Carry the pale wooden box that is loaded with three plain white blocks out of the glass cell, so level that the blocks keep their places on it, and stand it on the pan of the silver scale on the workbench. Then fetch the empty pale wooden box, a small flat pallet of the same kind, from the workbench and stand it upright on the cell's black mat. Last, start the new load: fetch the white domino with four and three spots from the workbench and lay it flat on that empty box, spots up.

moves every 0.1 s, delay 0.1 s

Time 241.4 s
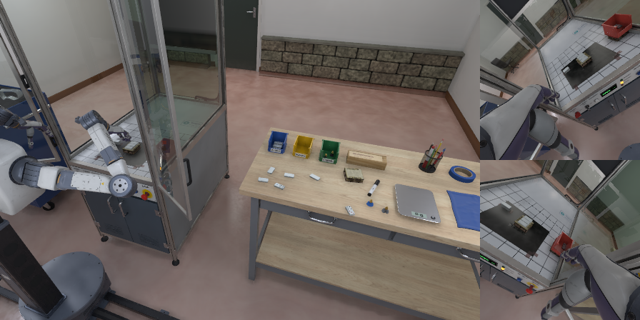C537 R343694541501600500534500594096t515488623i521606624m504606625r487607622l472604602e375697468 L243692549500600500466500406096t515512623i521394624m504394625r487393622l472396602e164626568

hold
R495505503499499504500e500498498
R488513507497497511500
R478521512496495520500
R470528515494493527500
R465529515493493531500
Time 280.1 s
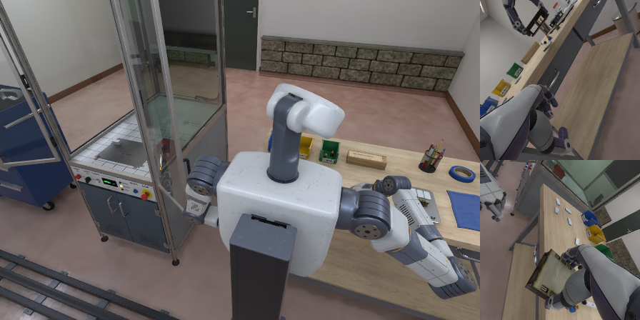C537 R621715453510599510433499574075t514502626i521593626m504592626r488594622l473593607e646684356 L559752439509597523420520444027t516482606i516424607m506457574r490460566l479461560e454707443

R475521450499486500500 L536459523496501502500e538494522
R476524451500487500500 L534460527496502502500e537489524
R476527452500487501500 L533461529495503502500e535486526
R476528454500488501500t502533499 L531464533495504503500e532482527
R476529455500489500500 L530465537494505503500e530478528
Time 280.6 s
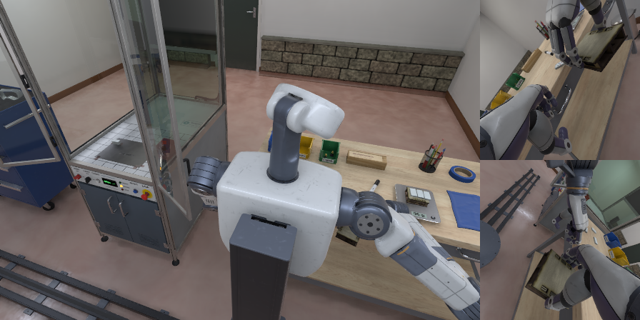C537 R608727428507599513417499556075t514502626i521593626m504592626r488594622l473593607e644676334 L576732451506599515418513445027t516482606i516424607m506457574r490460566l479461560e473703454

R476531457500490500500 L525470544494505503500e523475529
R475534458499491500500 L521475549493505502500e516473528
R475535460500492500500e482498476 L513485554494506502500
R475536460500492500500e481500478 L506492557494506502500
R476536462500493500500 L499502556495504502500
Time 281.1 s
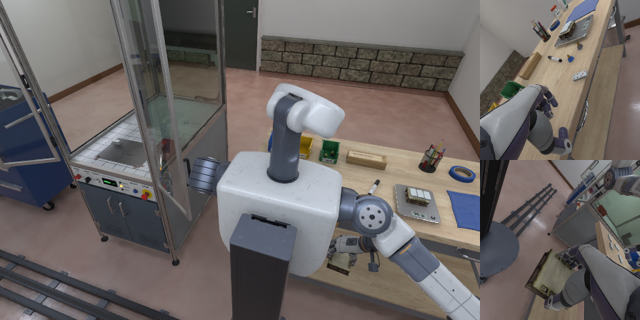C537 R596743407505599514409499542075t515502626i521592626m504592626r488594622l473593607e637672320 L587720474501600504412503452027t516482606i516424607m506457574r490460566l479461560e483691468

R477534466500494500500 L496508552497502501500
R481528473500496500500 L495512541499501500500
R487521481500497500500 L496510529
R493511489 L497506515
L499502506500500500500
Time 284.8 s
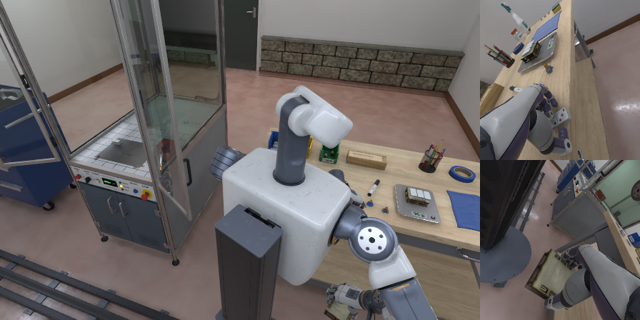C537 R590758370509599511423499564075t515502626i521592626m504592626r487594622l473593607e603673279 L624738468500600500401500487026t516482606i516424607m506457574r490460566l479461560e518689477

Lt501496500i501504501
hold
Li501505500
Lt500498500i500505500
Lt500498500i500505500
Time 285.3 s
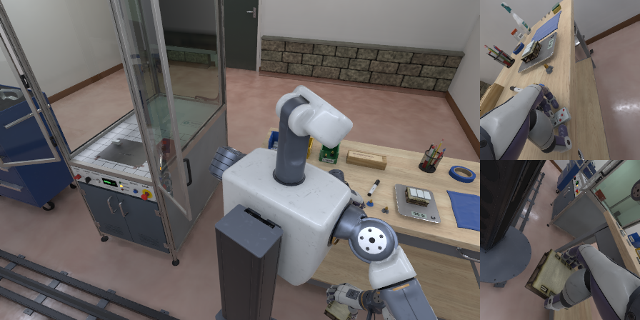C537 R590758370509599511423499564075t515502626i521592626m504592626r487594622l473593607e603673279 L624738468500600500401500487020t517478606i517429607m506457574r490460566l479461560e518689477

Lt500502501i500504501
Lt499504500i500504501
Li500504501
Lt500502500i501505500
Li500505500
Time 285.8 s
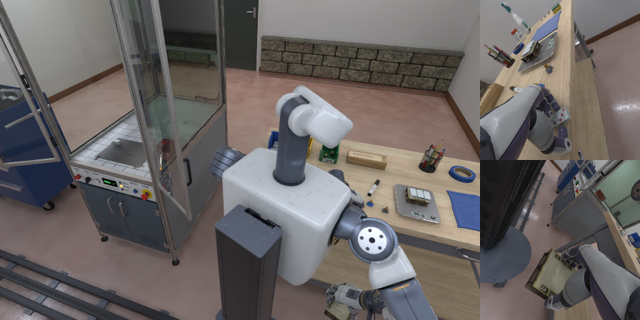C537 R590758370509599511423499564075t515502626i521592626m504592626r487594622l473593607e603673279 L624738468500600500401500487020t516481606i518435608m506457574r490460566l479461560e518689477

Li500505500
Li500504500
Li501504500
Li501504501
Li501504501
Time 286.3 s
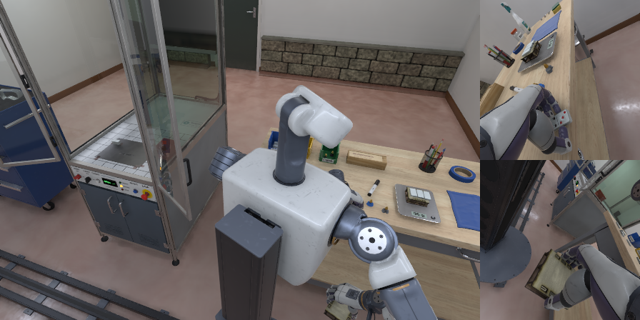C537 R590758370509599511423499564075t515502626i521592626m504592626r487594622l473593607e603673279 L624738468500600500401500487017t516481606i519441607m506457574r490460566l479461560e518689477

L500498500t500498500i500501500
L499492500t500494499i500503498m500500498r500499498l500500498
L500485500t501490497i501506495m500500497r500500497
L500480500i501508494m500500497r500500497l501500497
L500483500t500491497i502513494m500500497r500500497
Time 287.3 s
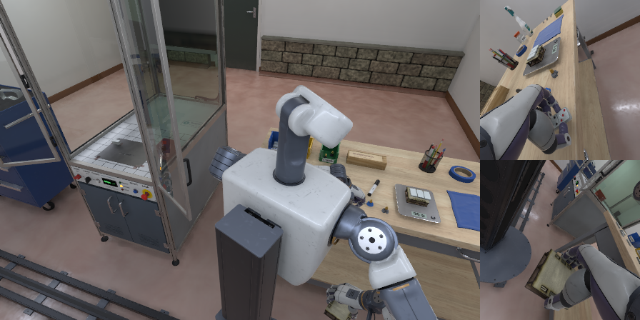C537 R590758370509599511423499564075t515502626i521592626m504592626r487594622l473593607e603673279 L624731468500600500401500487012t518475608i518439610m506457567r491460560l479460554e519687479

L493493492500499500500
L484487485500498500500
L475482476t498495495m500499498r499499499l500499498
L469483469500501500500e480504505
L464490463500503500500e477506503
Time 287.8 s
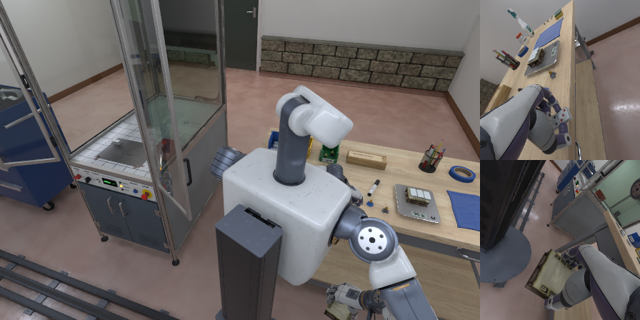C537 R590758370508599511423499564075t515502626i521592626m504592626r487594622l473593607e603673279 L617726461500600500401500486012t518475608i518439610m506456564r490459557l479459552e514689479

L461501460500504501500t498495496m500499499r500499499
Rt501533499m499495500r501492501 L460514461499504501500
L463523464499504500500
L466533468
Rm500495500r500494500 L469539471500500501500
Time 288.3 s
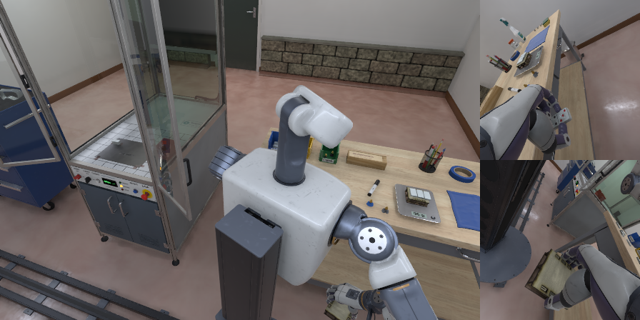C537 R590758370508599511423499564075t515502626i521592626m503592626r488594622l473593607e603673279 L598730443501600500400501492013t517475608i518439610m506455563r490458556l478459551e501695478

L470543475500498501500
L470545478500496500500e471516480
L470545482500494500500e470514480
L469545486500492500500e469513478
L468547489500489500500e467513474
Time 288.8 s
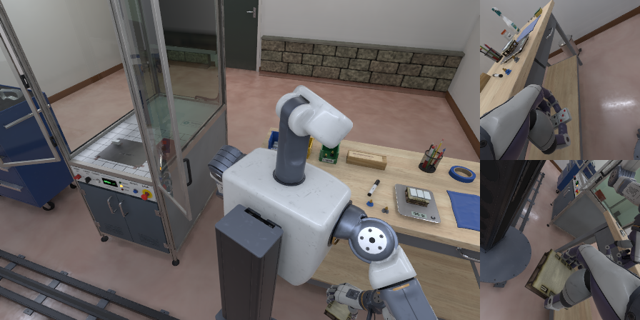C537 R590758370508599511423499564075t515502626i521592626m504592626r487594622l473593607e603673279 L583752432500600500401500485013t517475608i518439610m506455563r490458556l478459551e487703468

L467547491500488500500e467512472
L465546492500486500500e467509471
L463543495500485500500e468507471
L459540497500483500500e467504472
L455537500501482500500e466501472
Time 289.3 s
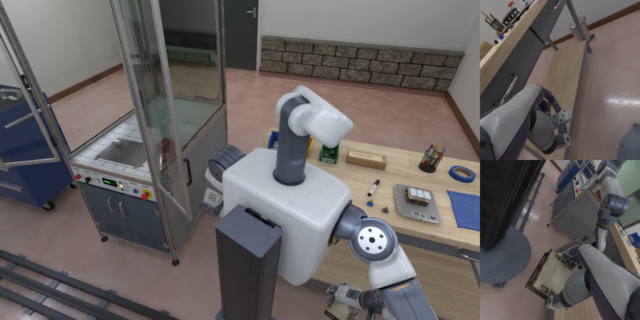C537 R590758370508599511423499564075t515502626i521592626m504592626r487594622l473593607e603673279 L566775428500600500407500463013t517475608i518439610m506455563r490458556l478459551e470708455

L453532502501481500500e466498474
L452527505500481500500e467495478
L449523507500481500500e467492482
L447518508500481500500e468488485
L446513509501482500500e468485489
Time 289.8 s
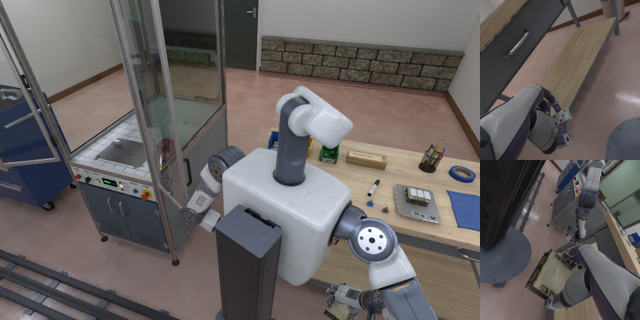C537 R590758370508599511423499564075t515502626i521592626m504592626r487594622l473593607e603673279 L541789430500600500424500435013t517475608i518439610m506455563r490458556l478459551e453707443

L446508509500484500500
L449505510500487501500
L453502511500490501500
L461500509501494500500
L471499507500497500500
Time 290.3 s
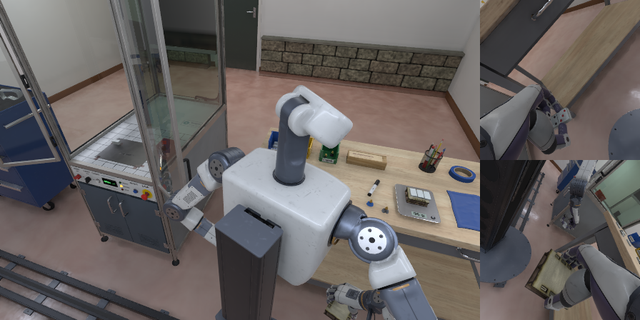C537 R590758370509599511423499564075t515502626i521592626m504592626r487594622l473593607e603673279 L516792435500600500441499419013t517475608i518439610m506455563r490458556l478459551e438698440

L485499503
L495500502500499500500
hold
hold
Li502515491r500499500
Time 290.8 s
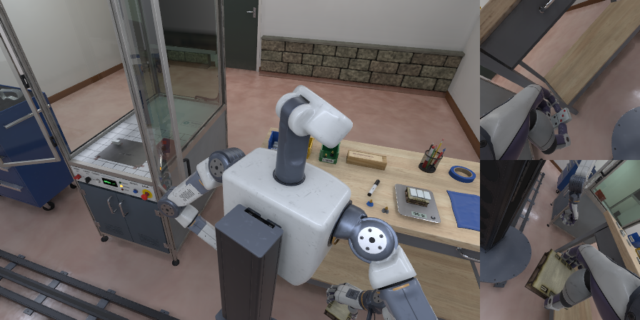C537 R590758370509599511423499564075t515502626i521592626m504592626r487594622l473593607e603673279 L510792437500600500443500418013t517475608i518439610m506455563r490458556l478459551e433694441

B500501505
Rt500533499i500478500m501495500r501493501 B500502517
B499503534
L499500500 B498504551
B498506562
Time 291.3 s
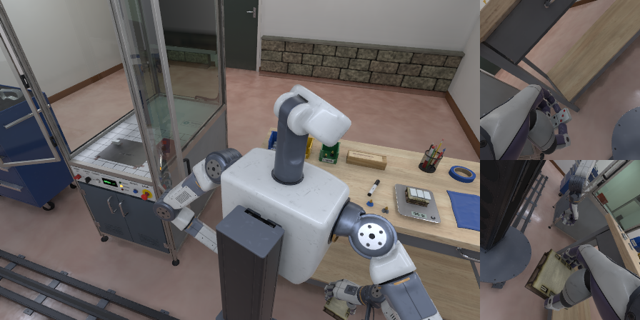C537 R589758375508599512419499559075t515502626i521592626m504592626r488594622l473593607e606673283 L505792436500600500448500414013t517475608i518439610m506455563r490457556l478459551e430694437

B498507568
B498507569
B499506565
Lt498495497 B500505553
B500504538
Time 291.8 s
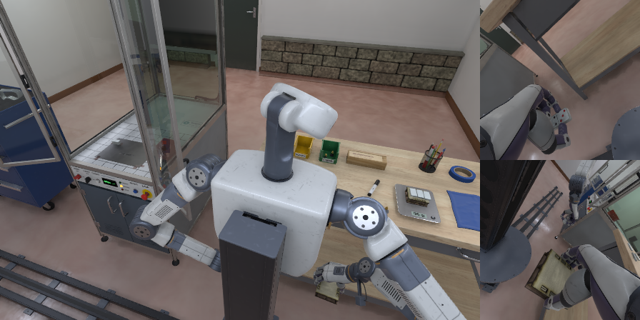C537 R583758392505599513408499538075t515502626i521592626m504592626r488594622l473593607e621673307 L487792432500600500470500405013t517475608i518439610m506455563r490457556l478459551e414694416

B500502519
B500502505
B500504499
B500509499
B499515500
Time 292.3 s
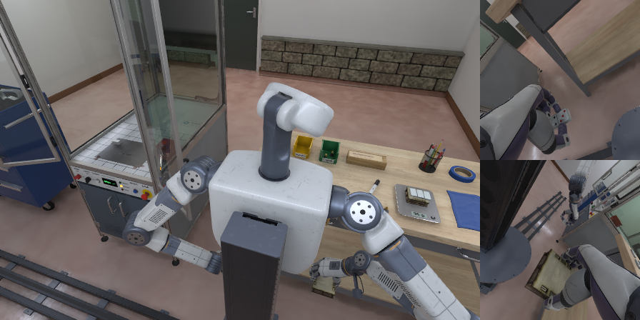C537 R581758395504599514406499534075t515502626i521592626m504592626r488594622l473593607e624673315 L483792431500600500474500403013t516475608i518439610m506455563r490457556l478459551e409694409

B499520500
L499500500500500500500 B500524500
B500528500
B500533500
B500538500
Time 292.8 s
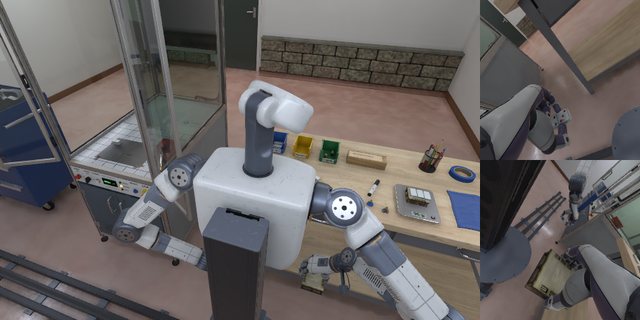C537 R570758399504599514406499534075t515502626i521592626m504592626r488594622l473593607e614673318 L472792435500600500474500403013t516475608i518439610m506455563r490457556l478459551e400694413

B499541500
B499545500
Rt502533499i499478500r500494500 B500549499
B500553499
B499556499
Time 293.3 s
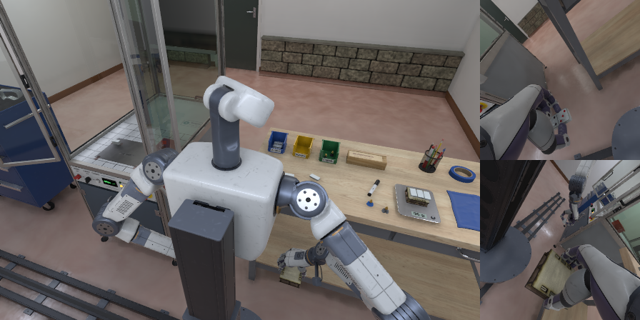C537 R548758407504599514406499534075t515502626i521592626m504592626r488594622l473593607e593673325 L451792443500600500474500403013t516475608i518439610m506455563r490457556l478459551e379694420

B499559500
B499563500
B499566500
B499568499
Lt498496496i503515490 B499570499
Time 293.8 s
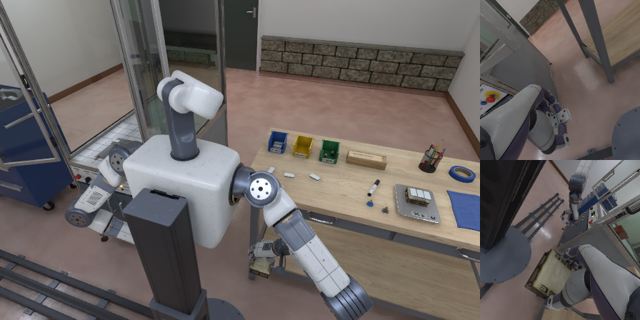C537 R518758417504599514406499534075t515502626i521592626m504592626r488594622l473593607e564673335 L421792453500600500474500403013t516474608i518439610m506455563r490457556l478459551e350694430

B499573499
B499574500
B499576500
B499577499
B499580499
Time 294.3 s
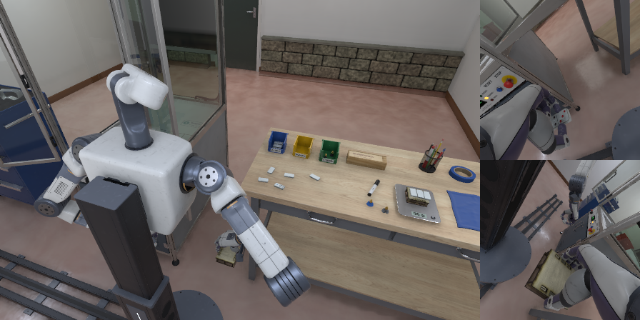C537 R482758429504599514406499534075t515502626i521592626m504592626r488594622l473593607e529673347 L385792466500600500474500403013t516475608i518439609m506455563r490457556l478459551e315694443

B499580499
B499580500
B498580499
B498580499
B499579499
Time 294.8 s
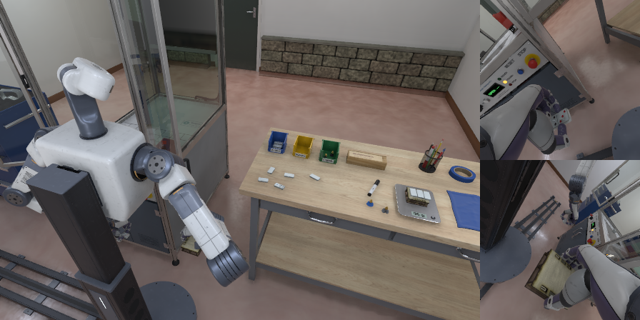C537 R443758443504599513406499535075t515502626i521592626m504592626r488594622l473593607e490673361 L346792479500600500474500404013t515475608i518439609m506455563r490457556l478459551e276694457

B499579500
B498578500
B498577499
B499575499
B499573499
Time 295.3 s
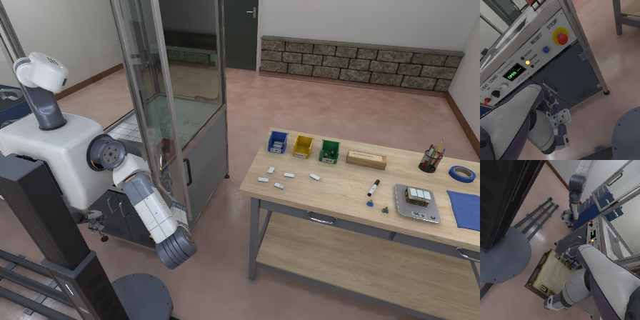C537 R405758456504599514406499535075t515502626i521592626m504592626r488594622l473593607e451673374 L308792493500600500473500404013t515475608i518439609m506455563r490457556l478459551e238694470

B498572500
B498570499
Rt500533498r500493501 B499567499
B499564499
B498561500
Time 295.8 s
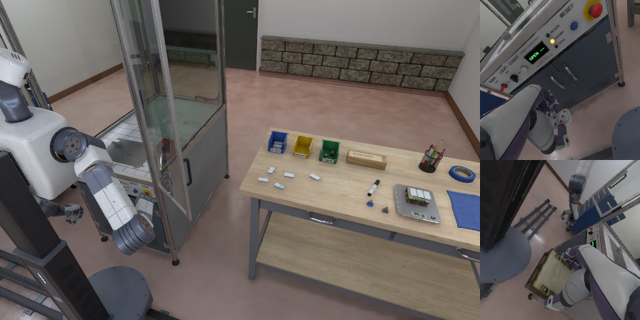C537 R371758468504599514406499535075t515502626i521592626m504592626r488594622l473593607e417673386 L274792505500600500473500404013t515475608i518439609m506455563r490457556l478459551e204694483

B498558500
Rt500533499m499495500r501494500 B499555500
B499551499
B499547499
B499544500
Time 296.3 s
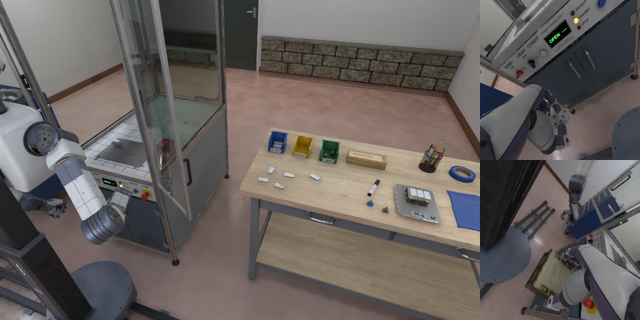C537 R345758477504599513406499535075t515502626i521592626m504592626r488594622l473593607e389673395 L248792514500600500473500404013t515475608i518439609m506455563r490457556l478459551e176694492

B499540500
B499535500
L500500500 B499530500
B499526500
B500522500
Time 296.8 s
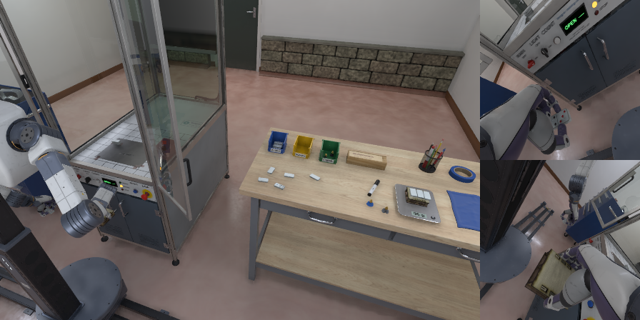C537 R327758483504599514406499535075t515502626i521592626m504592626r488594622l473593607e370673401 L230792520500600500473500404013t515475608i518439609m506455563r490457556l478459551e158694499

B500517499
B500512500
B500508500
hold
hold
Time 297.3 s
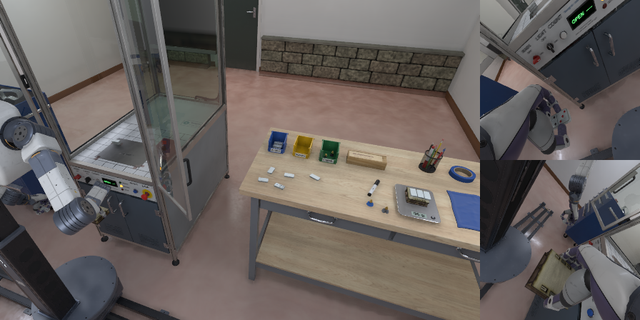C537 R320758485504599514406499535075t515502626i521592626m504592626r488594622l473593607e363673404 L224792523500600500473500404013t515475608i518439609m506455563r490457556l478459551e150694502

hold
hold
hold
R500499502
R504497512 Lt500495497
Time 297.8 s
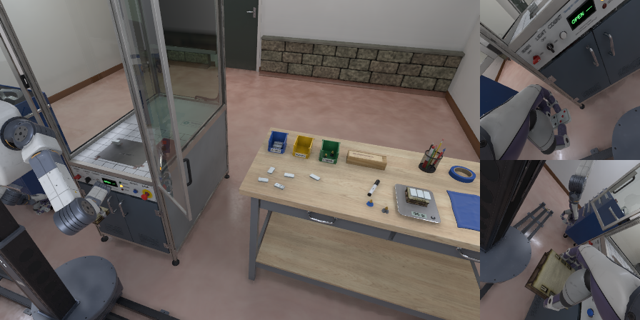C537 R321758485504599514406499535075t515502626i521592626m504592626r488594622l473593607e363673404 L224792523500600500473500404013t515475608i518439609m506455563r490457556l478459551e150694502

R509494525
R512489539
R512486549
R511485555500499500500e504532538
R510485557
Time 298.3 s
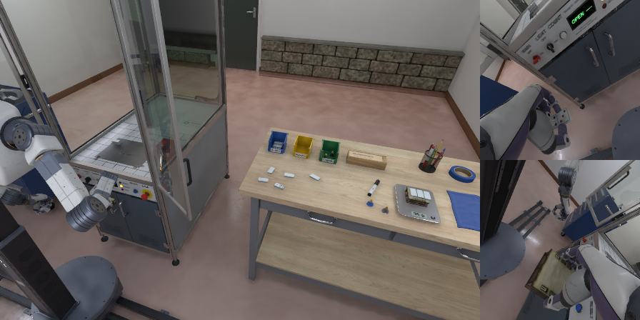C537 R325753502504599514406499535075t515502626i521592626m504592626r488594622l473593607e366680413 L224792523500600500473500404013t516475608i518439609m506455563r490457556l478459551e150694502

R508485558
R506486559
R504487560
R501488559501499500500e494524556
R499489560e491521558
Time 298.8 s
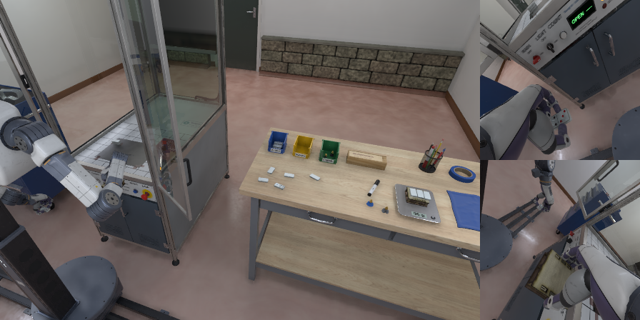C537 R329746531504599513406499534075t515502626i521592626m504592626r488594622l473593607e366695438 L224792523500600500473500404013t516475608i518439609m506455563r490457556l478459551e150694502

R496491558e490516559
R495492559e489511559
R493493558500500499500e487507559
R491494559
R489496559501499500500
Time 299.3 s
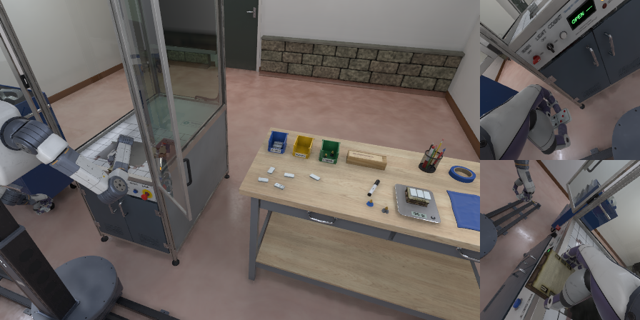C537 R327742561505599514406500533075t515502626i521592626m504592626r488594622l473593607e362702467 L224792523500600500473500404013t516475608i518439609m506455563r490457556l478459551e150694502

R488498559
R486500558
R484502557
R482504555501500499500
R482507553
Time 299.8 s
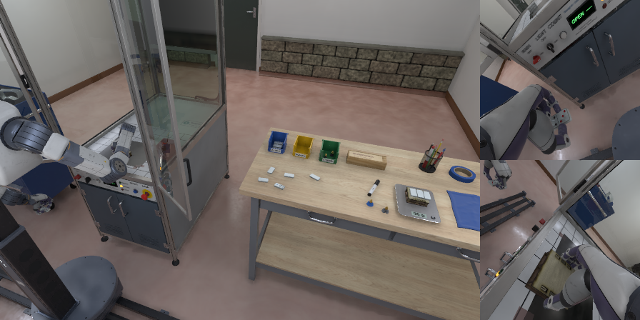C537 R320742590504599514405499532075t515502626i521592626m504592626r488594622l473593607e352699497 L224792523500600500473500404013t516475608i518439609m506455563r490457556l478459551e150694502

R482511550m501495499r499493501
R486514540
R490513528
R496508513
R499502504501501500500m500495500r501494500
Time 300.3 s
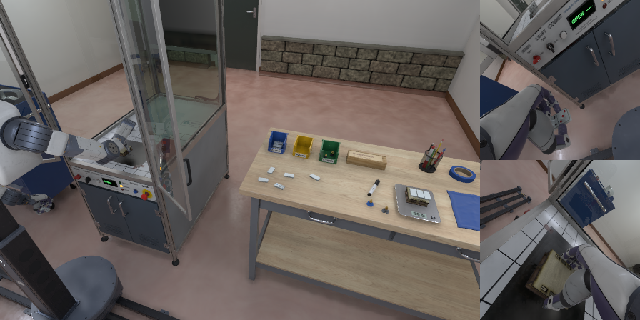C537 R313748611505599514405500532075t515502626i521592626m504592626r487594623l473593607e339690519 L224792523500600500473500404013t516475608i518439609m506455563r490457556l478459551e150694502

hold
hold
hold
hold
hold
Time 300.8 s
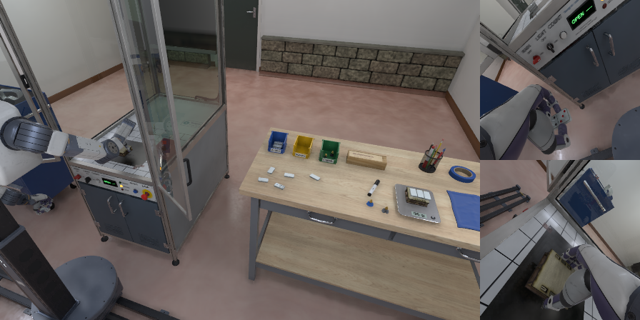C537 R313748611505599515406500533075t515502626i521592626m504592626r487594622l473593607e338689520 L224792523500600500473500404013t516475608i518439609m506455563r490457556l478459551e150694502

R501500500
hold
hold
hold
R500510499
R500519499
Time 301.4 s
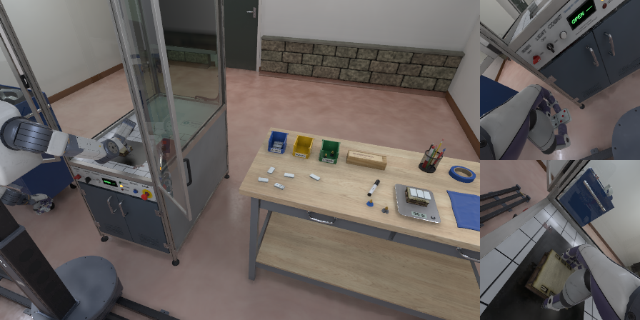C537 R314748611505599515406500533075t515502626i521592626m504592626r487594622l473593607e338689520 L224792523500600500473500404013t516475608i518439609m506455563r490457556l478459551e150694502

R500523499
R500519501
R500514500
R499509500
R500505500501500499500
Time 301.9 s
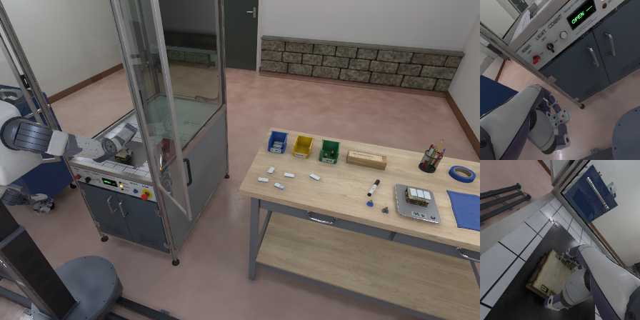C537 R313757611505599515406500533075t515502626i521592626m504591626r487594622l473593607e335689521 L224792523500600500473500404013t516475608i518439609m506455563r490457556l478459551e150694502

R501505500
hold
hold
R501503499499500500500t500517501i500489501m500498500r500497500 L504491510
R500501499t499500500i500500501m500501500r499500500 L508481520
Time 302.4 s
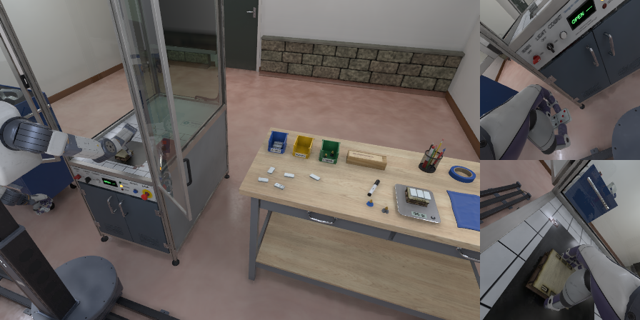C537 R313757611506599516406500533074t515502626i521592626m504591626r488594622l473593607e334689521 L224792522500600500473500404013t516475608i518439609m506455563r490457556l478459551e150694502

R501500500t500498500i500502500m500503500r500502500l500502499 L513472532500501500500
R501497500t500497500i500503500m500504500r500504500l500503499 L516468537
R501489500t501494499i500506500m500514500r501508500l500510495 L519464541500502500500e500497527
R501480498t501491497i500507499r500508500l500511495 L520463541e502497528
R505473490500500501500t501492498i500508498r500507500 L522463541500502500500e506499528
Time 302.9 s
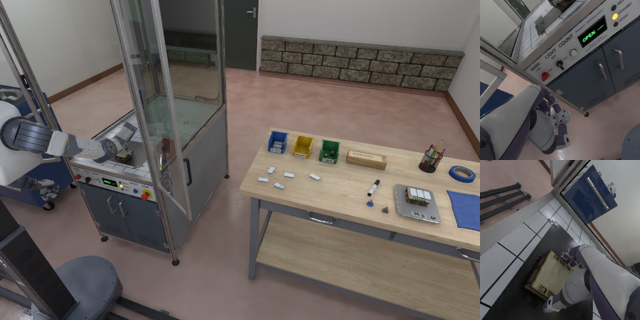C537 R314755611506599515406500533090t515495625i521600626m504601626r488601622l472601604e335689521 L231777539500600500471500404013t516475608i518439609m506455563r490457556l478459551e148692510

R510472478500501502500l500502499 L524463541e509502526
R518481463499503502500m500501499 L527464540500501500500e514505527
R523492451499504501500t500499500 L530465539500501500500
R524499445499506501500 L533469538
R522499443500507501500 L536472539
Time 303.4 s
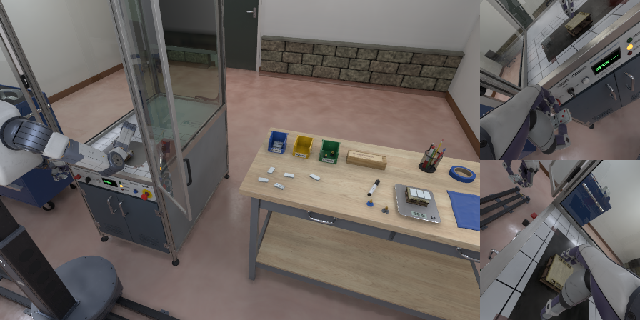C537 R321745595505599515407499537096t515488623i521606624m504606625r487606622l472605602e347697505 L245759559500600500469500405013t516475608i518439609m506455563r490457556l478459551e154694524

R519497444500507500500 L539476538
R518495443499507499500 L541479537e540513529
R517493446499506498500r500501499 L543483536
R517491450499505499500 L544486536
R514491460500504499500 L546488537
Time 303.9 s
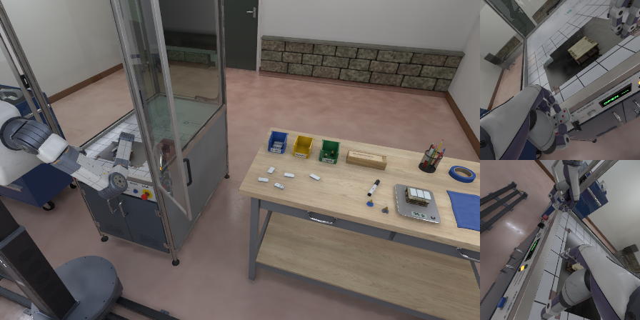C537 R330742567508599514412500548096t515488623i521606624m504606625r487607622l472605602e359703475 L265748578500600499469499405013t516475608i518439609m506455563r490457556l478459551e173701537

R511493471 L548491537
R506497486499501500500 L549494537
R503500496 L550497536501499500500e554496522
L551500536e555493521
R500500500 L550503535e555490517
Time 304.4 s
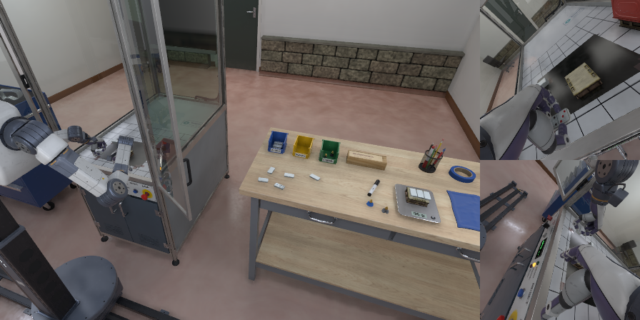C537 R334740557509599514414501550096t515488623i521606624m504606625r487607621l472605602e364701462 L290745596499600500470499405013t516475608i518439609m506455563r490457556l478459551e199702548

L547505533e553488513
L542506532501499499500e549485511
L533507526
L524506519
L512504510
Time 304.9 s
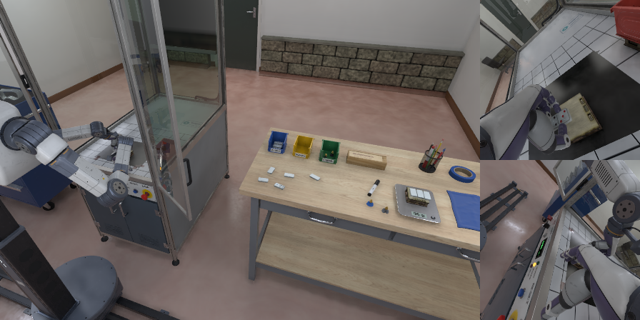C537 R334740557509599513414501550096t515488623i521606624m504606625r487607621l472605602e364701462 L311747611499600499470499404013t516475608i518439609m506455563r490457556l478459551e225696555

L504502504
hold
hold
hold
Lt498495496
hold
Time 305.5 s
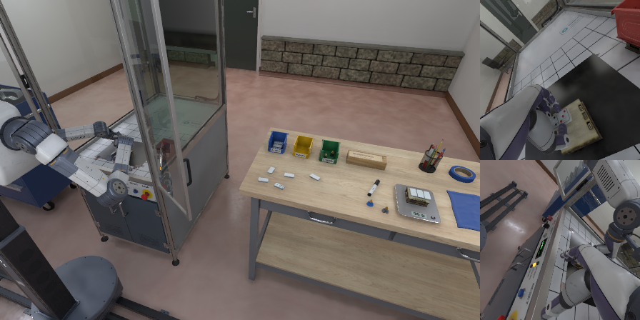C537 R334740557509599513414501550096t515488623i521606624m504606625r487607621l472605602e364701462 L313748613500600500471500404013t516475608i518439609m506455563r490457556l478459551e229694555

hold
hold
hold
hold
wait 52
Lt500494496i503515491
